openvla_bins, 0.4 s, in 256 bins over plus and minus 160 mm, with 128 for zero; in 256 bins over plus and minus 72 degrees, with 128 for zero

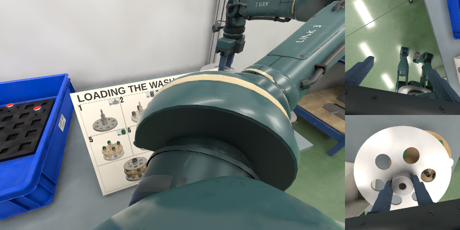R 209 -184 609, 1 74 68, 72 -47 50, 39. L -376 180 -98, 0 74 67, 31 -64 71, 110. Base. Head -72 42. Camera 476, 0 -74 -67

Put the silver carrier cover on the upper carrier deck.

157 117 142 127 127 129 67 128 128 128 128 128 128 255 128 128 128 128 128
